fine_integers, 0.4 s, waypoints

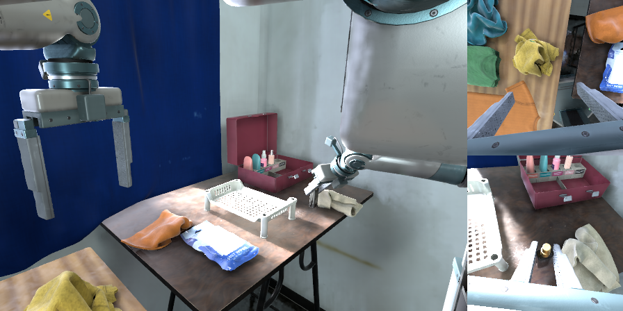R 275 -471 82, 54 -47 -70, -66 -75 0, 31. L 482 200 278, 0 0 -100, 0 -100 0, 128. Base. Camera 70 454 461, 47 -84 -27, -87 -49 1
27488,-47114,8246,24964,-9377,10575,3138,48246,20011,27755,31415,4,-32,12800,0,0,0

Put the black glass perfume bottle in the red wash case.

37812,-58464,15655,24947,-9386,10602,2781,48268,19955,27757,31429,7,-16,12800,1,0,-1
